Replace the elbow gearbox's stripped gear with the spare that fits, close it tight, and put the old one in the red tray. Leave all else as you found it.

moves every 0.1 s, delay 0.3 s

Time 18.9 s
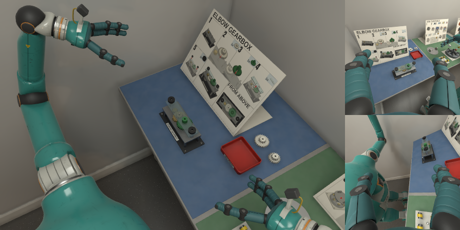C554 R541666310429533562570543557126t500425646i512574647m488574647e582698219 L464626404592538503505497400126t500575645i512426647m488426647e383674394

hold
R500498500 L500498500
R500492500e499496503 L499492499e502494501
R499485499e498491505 L499485499e503488501
R499479499501500499500e498485505 L499479499e502481501
R500475500e499481506 L499475499500500500500e502477500
R500472500e499478506 L499472499501500499500e501474499
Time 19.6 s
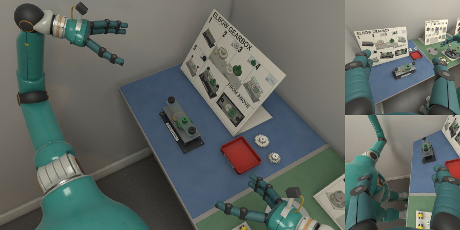C554 R541662310429533562570543557126t500425646i512574647m488574647e582696221 L463622403593538503505497400126t500575645i512426647m488426647e384671394

R500476500e497479503 L500475499e499476498
R500477499e496479501 L500477499e499477498
R500476499e496477501 L499476499e498476498
R499476500e496477501 L499476500e498476497
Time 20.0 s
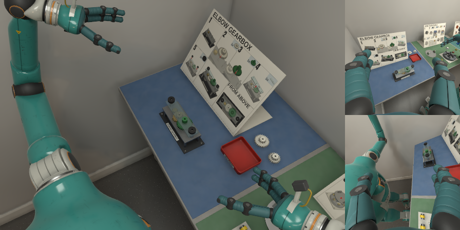C554 R541651310429533562570542557126t500425646i512574647m488574647e582687223 L463611403593537504505498400126t500575645i512426647m488426647e384660394

R499478500501500499500e495478500 L499478500e497478497
R500478500e494479499 L499479499e496478496
R500478499e493478499 L500479499501500500500e496477495
R500479499e492477498 L500479500e495477495
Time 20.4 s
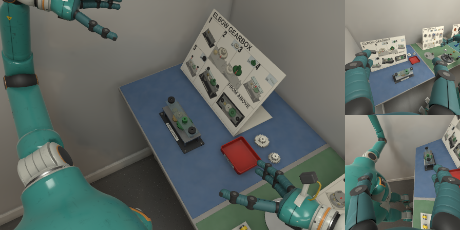C554 R541641310429533562570542558126t500425646i512574647m488574647e580677223 L463601403593537504505497400126t500575645i512426647m488426647e384650393

R501481500e491478498 L501481501500500500500e495478494
R501484501499500501500e489480498 L501484501e494479493
R501490502e487484497 L502491502499500501500e493484493
R502498502499501501500e491493497 L504499504
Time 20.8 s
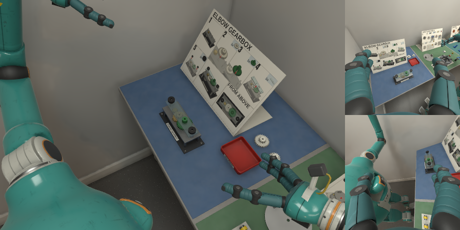C554 R541632309429533562570541558126t500425646i512574647m488574647e576668223 L463591403593537504505498400126t500575645i512426647m488426647e382640391

R502504502 L504503503499500501500
R501504501499500501500 L502504502
hold
hold
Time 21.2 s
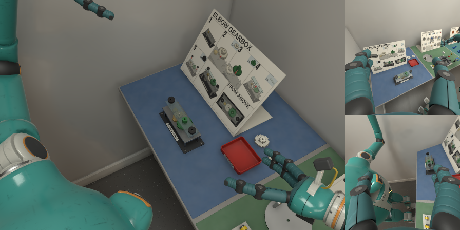C554 R541631310429533562570544557126t500425646i512574647m488574647e572665222 L464591404592538503505496400126t500575645i512426647m488426647e380636389

hold
B501499504
B504498516
R501499500 B508496532
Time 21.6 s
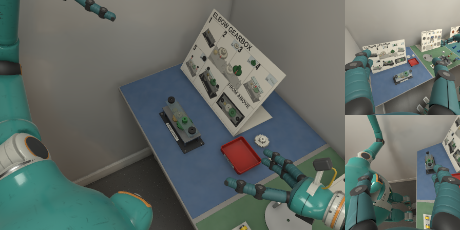C554 R541630310429532562570544557126t500425646i512574647m488574647e573664222 L464590404592538503505497400126t500575645i512426647m488426647e380635389

B511494547
B514492558
B517491566
B518490571
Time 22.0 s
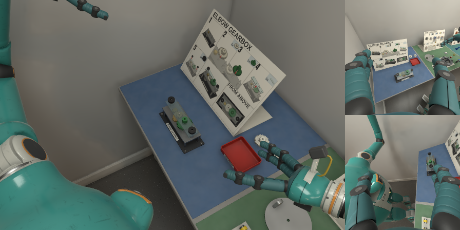C554 R540630319424533556564544563126t500425646i512574647m488574647e579664233 L455590405592538511513497401126t500575645i512426647m488426647e373635383

B517491571
B516492567
B515492559
B512493548
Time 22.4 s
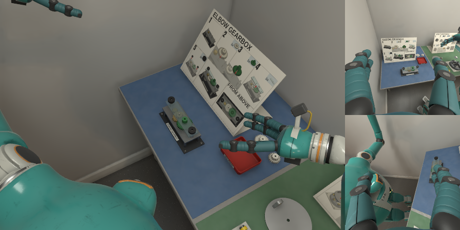C554 R536630338414532539550544575126t500425646i512574647m488574647e591664263 L435590406588538530533497406126t500575645i512426647m488426647e359636367

B508495534
B504498519
hold
hold
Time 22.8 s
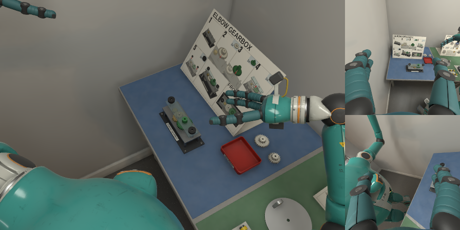C554 R530630352409532525538544581126t500425646i512574647m488574647e596664286 L420590404582538542547497412126t500575645i512426647m488426647e350636354

hold
hold
hold
hold
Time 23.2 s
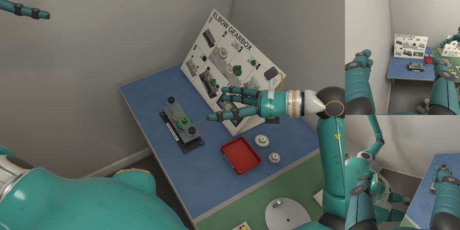C554 R529630352409533525538544582126t500425646i512574647m488574647e596664287 L418590403582538543548497412126t500575645i512426647m488426647e350635353

hold
R498506504484506499500t500508500i500492500m500492500 L509510501502502505500t500492500i500509500m500509500
R496512508468512499500t500512500i500488500m500488500 L519520502504504511500t500488500i500512500m500512500
R495515509462516499500t500511500i500489500m500489500 L525526503505505514500t500489500i500511500m500511500
R495516509462517499500t500509499i500490499m500490499 L528529504505506516500t500491499i500511499m500511499
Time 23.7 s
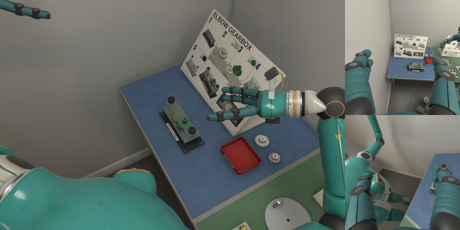C554 R529630353409533525538546580126t500425646i512574647m488574647e597662287 L419590403582538543548497412126t500575645i512426647m488426647e350635353

R495515509463519498500t500507500i500489500m500489500 L529532503505508517500t500493500i500511500m500511500
R496515509464521498500t500506500i500489500m500489500 L529532503505509516500t500494500i500511500m500511500
R495516509465522498500t500506500i500488500m500488500 L529532503505509516500t500494500i500512500m500512500
R495517509465523498500t500507500i500489500m500489500 L529532503504509516500t500493500i500512500m500512500
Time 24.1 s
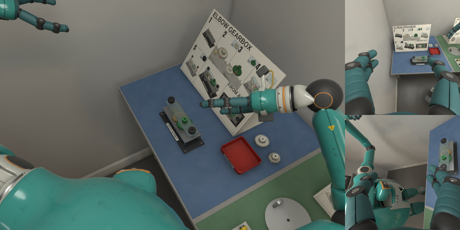C554 R527638357416549523554578533103t500439646i512559647m488559647e601651288 L430603405575553540539513409103t500561646i512441647m488441647e350630354

R495516509467525497500t500507500i500489500m500489500 L529532503504509515500t500493500i500512500m500512500
R495517509468527496500t500508500i500488500m500488500 L529532504504510515500t500492500i500512500m500512500
R495517509469528496500t500508500i500488500m500488500 L530533503503511515500t500491500i500512500m500512500
R495517509470529497500t500509500i500488500m500488500 L530532504502511514500t500491500i500511500m500511500
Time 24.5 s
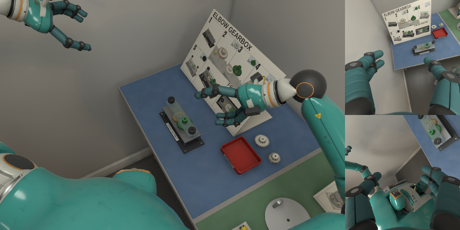C554 R526645360425563520558577472082t500446646i512546647m488546647e601642291 L442617406565568534521527406082t500554646i512455647m488455647e354623357

R495518509471530496500t500509500i500495500m500495500 L529533504502511514500t500491500i500505500m500505500
R495518509473531496500t500509500i500495500m500495500 L529533503502511514500t500491500i500504500m500504500
R495518509474533495500t500511500 L528533503502511514500t500489500
R495519509475534495500t500502499i500497499m500497499 L528533503501512513500t500498500i500503500m500503500
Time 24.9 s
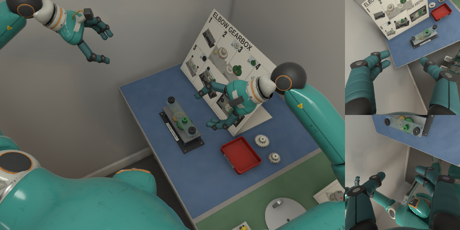C554 R524653364437576517538549421060t500456646i512532647m488532647e599635297 L454632408554580528500533406059t500544646i512468647m488468647e367627370

R494519509477534495500t500508498i500492498m500492498 L528534503500512513500t500492498i500509498m500509498
R494519509479535494500t500502500i500499500m500499500 L528534503500512513500t500498500i500501500m500501500
R495519509480536493500t500510499i500494499m500494499 L528534503500512512500t500490498i500505499m500505499
R495520509481537493500t500502501i500503501m500503501 L528534503499513512500t500498501i500496501m500496501
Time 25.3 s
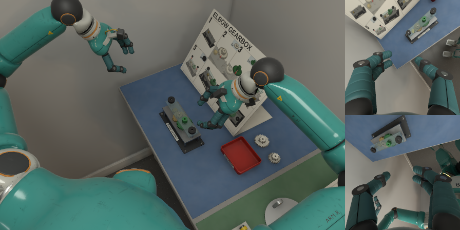C554 R522662368451586513496513401047t500465646i512529646m488529646e595630304 L466647409540589521477532408047t500535646i512471647m488471647e382631379

R494520509483538493500 L528534503499513512500
R494520509484538493500 L528534503498513512500
R495521509486539492500 L527535503498513511500
R494522509488539491500 L527535503497513511500
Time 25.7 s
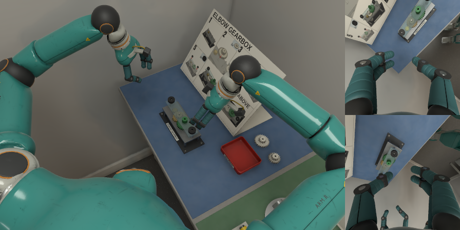C554 R520670371467594509445489417038t500471645i512526646m488526646e589627313 L478662410526596513454524415038t500529645i512474646m488474646e399635385

R494521509490539491500 L526534503497512510500
R494522509491540491500 L526533503497512510500
R495522509493540490500 L522529503497511508500
R495521508495537491500 L518523502498509506500
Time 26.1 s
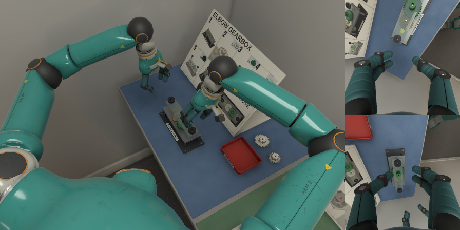C554 R519680375484599505408487464041t500470646i512528647m488528647e581626322 L489677412511599505435511425042t500530646i512471647m488471647e417638386

R496512505497523494500 L509513501499505503500
R498504501499509498500
hold
hold
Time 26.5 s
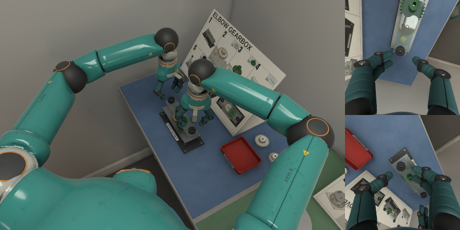C554 R517688379499600500402499518042t500470646i512528647m488528647e573627329 L498688413500600500424500435042t500530646i512471647m488471647e430640385

R503510499t500504500i500497500m500497500 L501508501t500496500i500504500m500504500
R506520498t500506499i500496499m500496499 L502516501t500494498i500505499m500505499
R504522498t500503500i500497500m500497500 L501518500t500496500i500503500m500503500
R502517499t500506498i500495499m500495499 L501513500t500492498i500506499m500506499
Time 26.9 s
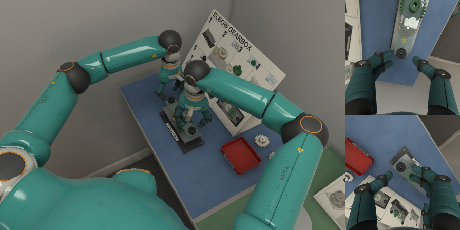C554 R517689379500600500402500522041t500470646i512528647m488528647e573627328 L498689413500600500424500435042t500530646i512471647m488471647e430641385

R500511500t500512497i500490498m500490498 L500507500t500501500i500500501m500500501
R500504500t500499500i500500501m500500501 Lt500501500
Ri500503501m500503501 Li500498500m500498500
hold
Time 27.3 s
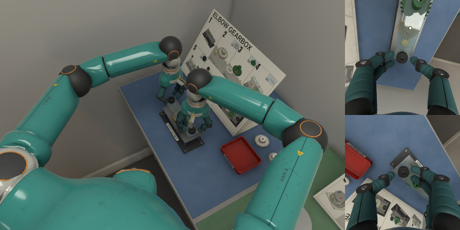C554 R519697378500600500402500521031t500476645i512524646m488524646e574632328 L499695413500600500424500435030t500523645i512476646m488476646e430643385

Rt500502501i500496500m500496500 Lt500497501i500505500m500505500
R500501500t500510501i500495500m500495500 L500501500t500490501i500511500m500511500
R499501500500499500500 L500501500500499500500t500494499i500505499m500505499
R499502500t500505500i500495500m500495500 L499502500t500498500i500503500m500503500
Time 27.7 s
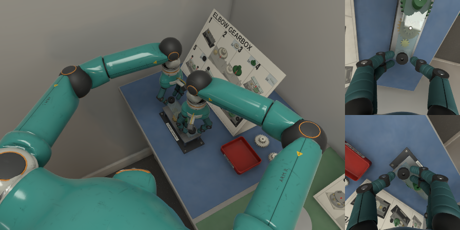C554 R518698378500600500402500521033t500474645i512524647m488524647e574632328 L498696413500600500424500435033t500525645i512475646m488475646e430643385

Rt500500499i500495500m500495500 Lt500496498i500503499m500503499
R499502500500499500500t500503499i500499500m500498500 L500501500500499500500t500484495i500511497m500512497
Rt500514495i500493497m500493497 L500501500t500474488i500519492m500520492
Rt500524490i500486494m500487494 Lt500471486i500522491m500524490
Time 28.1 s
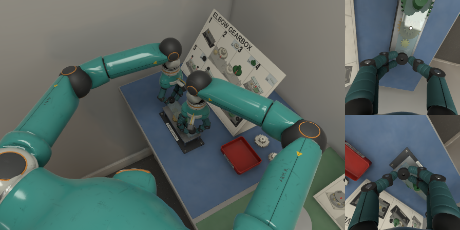C554 R518698378500600500402500521021t500481646i512519647m488519647e574632328 L498696413500600500425500434022t500520645i512482646m488481647e429644385

R500501500500499500500t500529486i500481492m500481492 L500501501500499500500i500521491
R499500500500496500500 L500500501500496500500t500474486
R499500500500492500500t500526487m500482493 L500500500500492500500m500521491
R499500500500486500500 L500500500500486500500t500474487i500519492
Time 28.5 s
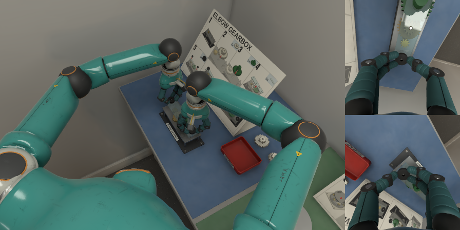C554 R518698378500600500402500520018t500483645i512518646m488517646e574632328 L498696413500600500425500433016t500517645i512484646m488483646e429644385

R499500500500480500500t500525488m500483493 L500500500500480500500
R499500500500472500500 L501500500500473500500e503506498
R499500500501465500500 L501500500500465501500
R499500500501456500500 L501500500500456500500
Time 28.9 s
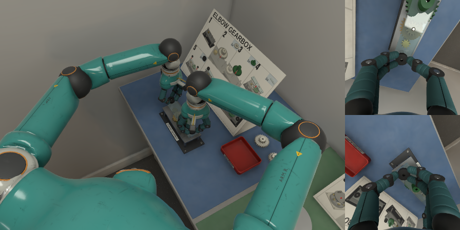C554 R519698378500600500400500504017t500484645i512518646m488517646e574632328 L498696413500600500437500422016t500517645i512485646m488483646e429644385

R498500500501448500500t500524489i500482493m500484494 L501500500501449500500
R498500500501445500500 L501500500501446500500
R498500500501445500500 L501500500500445500500
R498501500501445499500 L501500501500445500500e503508498
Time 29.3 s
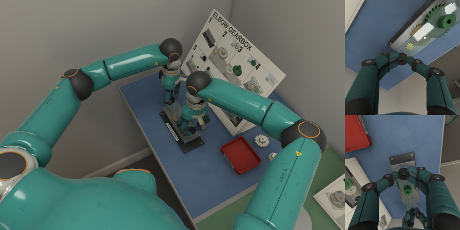C554 R519698378500600500413500450017t500484645i512518646m488517646e573632328 L499696413500600500489500401016t500517645i512485646m488483646e430646384

R498500499501444499500 L501500501500446500500
R498500499500444500500 L500500501501446500500
R499501499500445500500 L500500500501445500500
R499501499501445500500 L500501500500445500500
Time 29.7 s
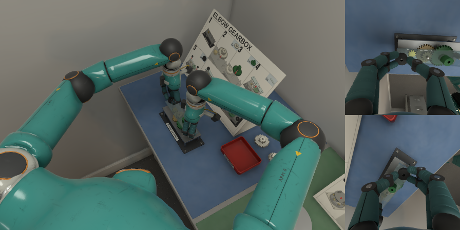C554 R518698379500600500476501403017t500483645i512518646m488517646e573632328 L499696413500600500564500423016t500517645i512485646m488483646e432649383

R499501498501445500500 L500501501500445500500t500475488
R499501498501445500500t500523489i500483493m500485494 L500501501500446500500e502500500
R500501498501445500500 L500500501500446500500
R500501499501445500500 L500500500500445500500
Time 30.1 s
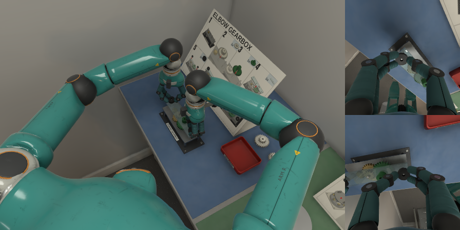C554 R518698379500600500555500416017t500483645i512518646m488517646e573632329 L499696413500600500600500494016t500517645i512485646m488483646e432651382

R500501499501445500500 L500501500501445501500e500499500
R500501499501446500500 L500501500500446501500
R501501499501446500500 L500501500500446500500
R501501499501445500500 L500501500500445500500e498500501
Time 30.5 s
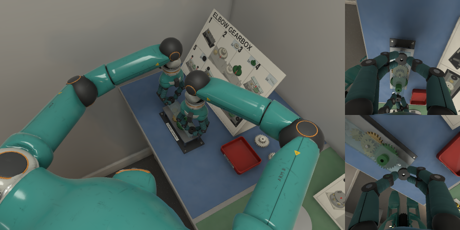C554 R517698378500600500598500483017t500483645i512518646m488517646e573632328 L499696414500600500573500568016t500517645i512485646m488484646e433651382

R501501499501445500500e501497499 L500501500501445500500
R501501499501445500500 L500501500501445500500
R501501500501445500500 L500501500500445500500e499499500
R501501500501446500500t500524488i500482493m500484494 L500501500500446500500
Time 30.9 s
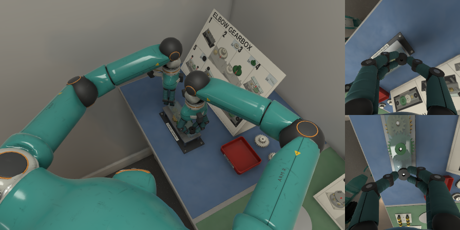C554 R517698378500600500581500559017t500483645i512518646m488517646e573631328 L498696414500600500501500600016t500517645i512484646m488483646e432651382

R501501500501446500500 L500501499500446500500
R501501501501445500500 L500501499500445500500
R501501501501449500500 L500501499500449500500
R500501501501468500500 L500501500500468500500
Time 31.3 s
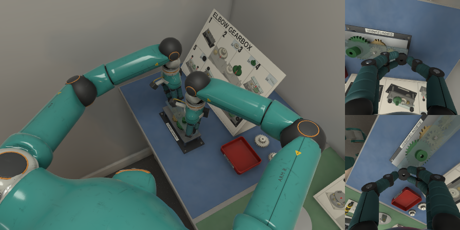C554 R518698377500600500513500599017t500484645i512518646m488517646e573631328 L498696414500600500428500570016t500517645i512485646m488484646e432652382

R500501501500488500500 L501501500500488501500
hold
hold
Rt500519492i500486495m500487495 Lt500481492i500515494m500515494
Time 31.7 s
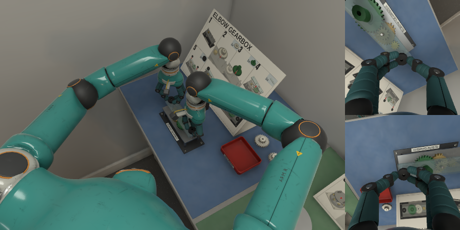C554 R518698377500600500455500589017t500484645i512518646m488517646e574631328 L498696413500600500402500518016t500517645i512485646m488483646e433654381

Rt500507498i500495499m500495499 Lt500493498i500505499m500505499
R499500501500501500500t500499500i500501500m500501500 L500500500500502500500t500501500i500499500m500499500
R499499501500503500500t500498500i500502500m500502500 L500499500500503500500t500502500i500498500m500498500
R499499501500509500500t500497500i500503500m500503500 L500499501500509500500t500503500i500497500m500497500
R499498500500518500500t500497500i500504500m500504500 L500498501500518500500t500503500i500496500m500496500
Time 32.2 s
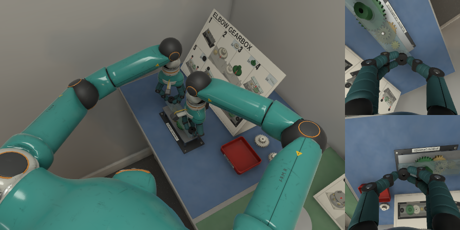C554 R518698378500600500455500589018t500483646i512519646m488518646e573631328 L498696413500600500402500517017t500518645i512484646m488483646e433654382

R499498500500533500500t500492499i500507500m500507500 L500498501500534500500t500507500i500492500m500493500
R499499500500547500500i500504500m500505500 L501499501500547500500
R500500500499553500500 L501501500499552500500t500504500m500496500
R500500500499553501500t500499500e500498501 L500501500499553499500
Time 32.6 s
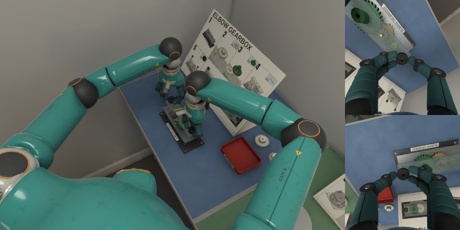C554 R518698378500600500473500596026t500479646i512522646m488521646e573631328 L498695414500600500407500537025t500522645i512481646m488479646e432652382

R499500501499554501500 L500500501500554499500
R499500501499554500500 L501500501500554500500
R499500501499553500500 L501499500500553500500
R500501500499553500500 L501500500499553500500
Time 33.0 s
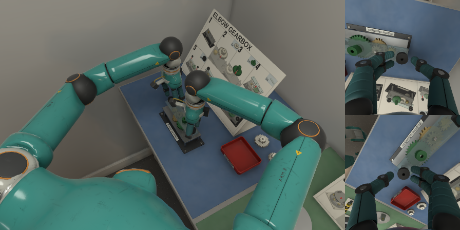C554 R518698378500600500548500588035t500473645i512525646m488525646e573630328 L498696414500600500459500591035t500527645i512475646m488474646e431649383

R500501500499554501500 L500501500499554500500
R500500501499554501500 L500501500500554500500
R500500501499554500500 L501500499500553500500
R500500500499554500500 L501500499500554500500
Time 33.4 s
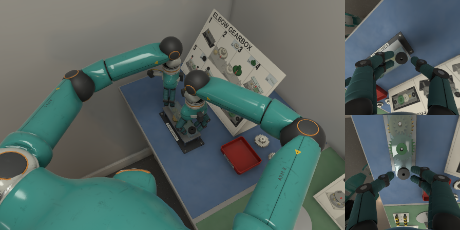C554 R517698378500600500596500527035t500474645i512525646m488525646e573631329 L499695414500600500537500593035t500527645i512474646m488474646e431646384

R501500500499553500500 L500500499499554500500
R501500501499553500500 L500500499499553500500e500499500
R501500501499554500500 L500500500500553500500
R500501500499554500500 L500501499500554500500
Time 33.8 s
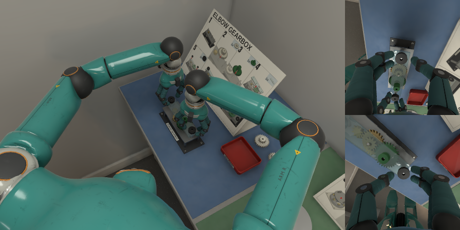C554 R517698378500600500586500449035t500474645i512525646m488525646e573631328 L499695414500600500592500538035t500527645i512474646m488474646e431643385

R501501500499554500500 L500500500499554500500
R501500500499553500500e500497500 L500500500499554500500
R501500500499553500500 L499500499499553500500
R501500500499554500500 L499500499500553500500
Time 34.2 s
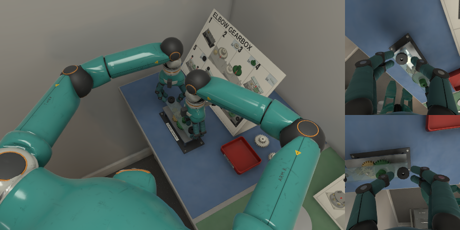C554 R518698378500600500524500403035t500474645i512525646m488525646e573632328 L499695413500600500592501461035t500527645i512474646m488474646e431642385

R500500499499554500500 L499500500500554499500
R501500499499554500500 L500500500499554500500
R501500499500553501500 L499500500499554500500
R501500500500553501500 L500500500499554500500
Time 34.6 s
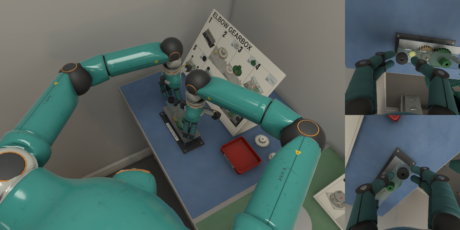C554 R518698378500600500447500415035t500474645i512525646m488525646e573631328 L499695413500600501536501407035t500527645i512474646m488474646e430640385

R500500500499554500500 L499500500500553500500
R499500499498550500500 L499500500500549500500
R500500499499532500500 L499500501500532500500
hold
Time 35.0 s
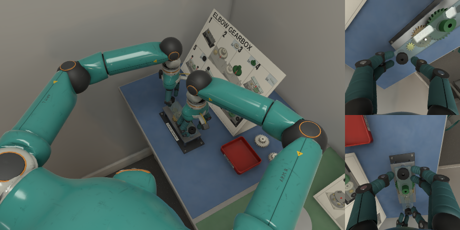C554 R518698378500600500402500478035t500474645i512525646m488525646e574631328 L499695413500600500458500409035t500527645i512474646m488474646e429639385

R500501500
hold
hold
hold
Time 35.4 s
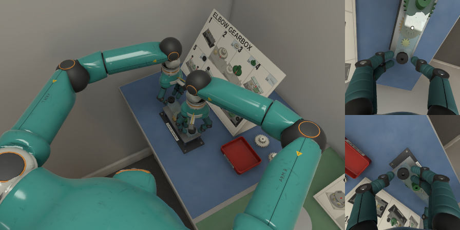C554 R518698378500600500401500516035t500474645i512525646m488525646e574632328 L498695413500600501428500431035t500527645i512474646m488474646e429638385

Rt500508500i500492500m500492500 L500501499t500492500i500507500m500508500
R500501500t500502500i500499500m500499500 L500502499t500489500i500511500m500511500
R500502500t500508498i500493499m500494499 L500503499499499500500t500497500i500501500m500501500
R500502500500499500500t500504500i500495500m500496500 Lt500494498i500505499m500505499
Ri500496500 L500502500t500488495i500508497m500509497
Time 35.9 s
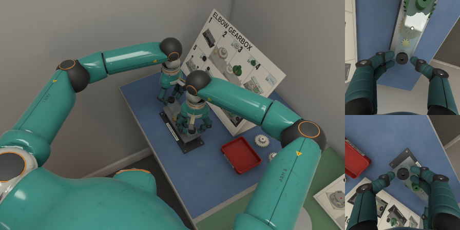C554 R518698378500600500401500516027t500478645i512522647m488521646e573632328 L498696413500600500428500431025t500521646i512479646m488479647e429639385

R500501500t500497501i500496501m500497501 L500501500t500479491i500517495m500517494
R500501500500499500500t500501500i500499500m500499500 L500500500500499500500t500485494i500511497m500512496
R500501500500498500500t500509497i500493498m500494498 L500500500500498500500t500487495i500509497
R501500500500492500500t500518493i500488495m500488495 L500500500500491500500t500487495
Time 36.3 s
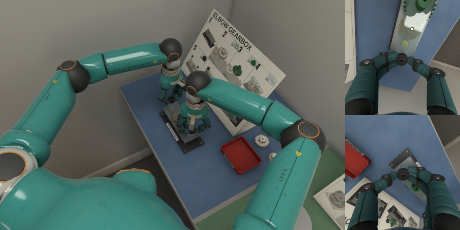C554 R518698378500600500401500515021t500480645i512518647m488519647e573632328 L498696413500600500428500430017t500517644i512483645m488483646e429639385

R501500500501482500500t500520491i500485494m500485494 L500500500500482500500
R500500501501467500500 L500500500500467500500t500486494i500509497e501505499
R500499501501454500500t500519492i500485494m500484494 L501500500501454500500t500485494i500510497
R499499501501448500500 L501500500501448500500m500512496
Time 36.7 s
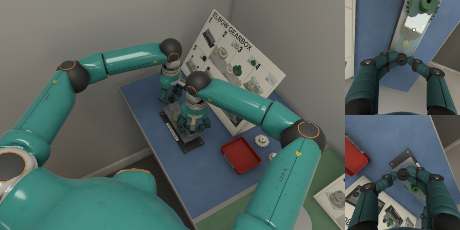C554 R518699378500600500400500501017t500483644i512516646m488517646e574632328 L498696413500600500439500421017t500517644i512484646m488483646e429639385

R499499501501446500500i500485494 L501500500500446500500t500484493i500511496m500513495
R499499501501446499500 L500500500500446500500t500482492i500513495m500514495
R499499501501446499500 L500500500500447500500t500481492m500515495
R499499500501447499500 L500500501500447501500i500514495
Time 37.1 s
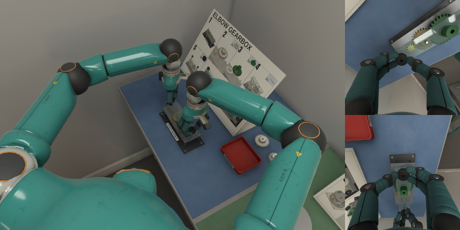C554 R518699378499600500425500434016t500483644i512516646m488517646e574632328 L499696413500600500507500400017t500517644i512483646m488483646e430641385

R498499500501447500500e499496501 L500500501500446501500m500516494
R498500500501446500500 L500500500500446500500
R499499500501446500500 L500500500501446500500
R499499499501446500500 L500500500500447500500e502507499
